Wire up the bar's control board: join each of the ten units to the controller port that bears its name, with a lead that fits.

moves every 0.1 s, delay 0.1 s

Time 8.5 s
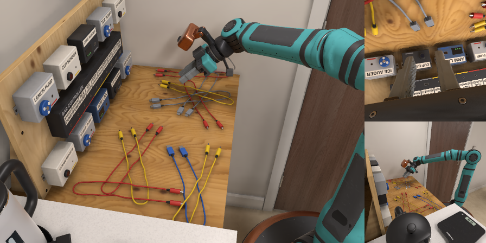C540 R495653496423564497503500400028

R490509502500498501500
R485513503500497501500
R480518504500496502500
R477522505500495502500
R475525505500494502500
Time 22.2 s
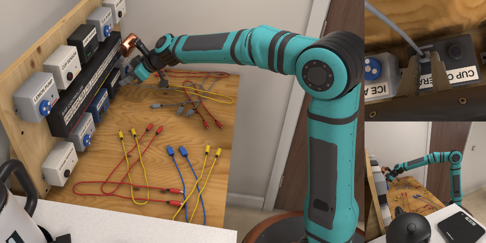C540 R442667512423562515481500402016

hold
hold
R502497499
R503496499
R505494499
R507491498
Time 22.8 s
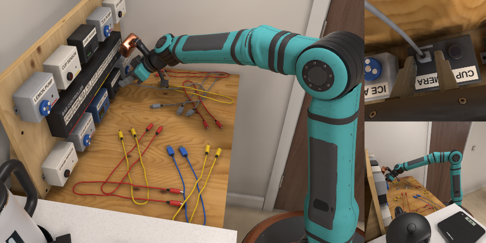C540 R442667512423562515481500402027

R509488498
R510486497
R510487497
R509489498
R507492498
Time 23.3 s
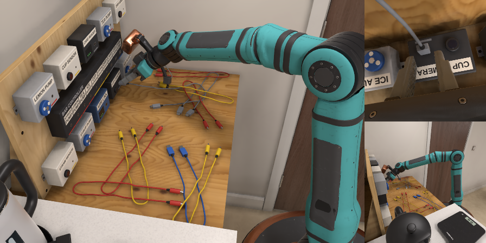C540 R445663512423562515481500402027

R505494499
hold
hold
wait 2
R505498496500498500500
R510498493500496501500
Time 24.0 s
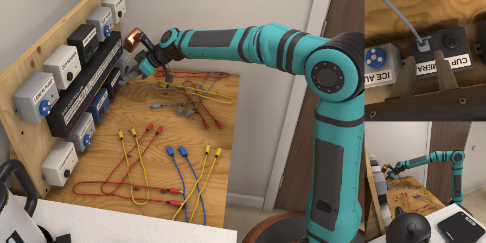C540 R446662511423562515481500402027

R517498488500493501500
R524499483500490501500
R530499478500487501500
R535501474500485501500
R538500472500483502500
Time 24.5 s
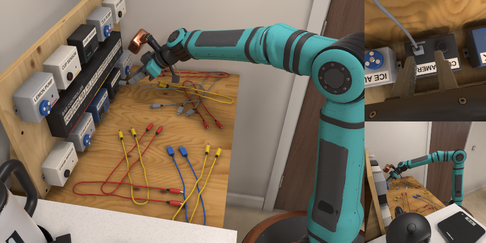C540 R452662507422562508490500401027

R541500470500483502500
R541500470500482502500
R541502471500482501500
R537507475499484501500
R530515479499487501500
